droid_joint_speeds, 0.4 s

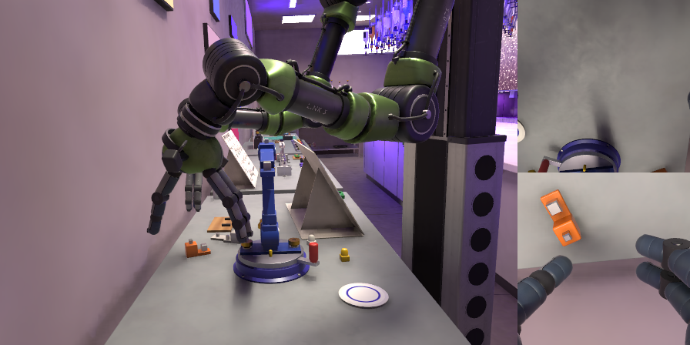R joints -16 17 79 -29 -105 -67, 570 -121 157, 12 16 -98, 18 97 18, 48, tips 0 -33 145, 12 32 147, -12 32 147. L joints 16 16 93 28 -80 136, 601 320 233, 0 0 -100, 86 -50 0, 126, tips 0 75 145, 12 -74 147, -12 -74 147. Torso joints 842. Base. Camera 643 881 415, -24 -95 -18, -97 25 -4

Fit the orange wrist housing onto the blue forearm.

[0.05, 0.13, -0.32, 0.28, -0.05, 0.71, 0.62, 0.000, 0.000, 0.000, 0.000, 0.000, 0.000, 0.000, 0.000, 0.000, 0.00, 0.00, 0.00, 0.00, 0.00, 0.00, 0.00, 0.000, 0.000, 0.000, 0.000, 0.000, 0.000, 0.000, 0.000, 0.000, 0.000, 0.000, 0.000, 0.000]
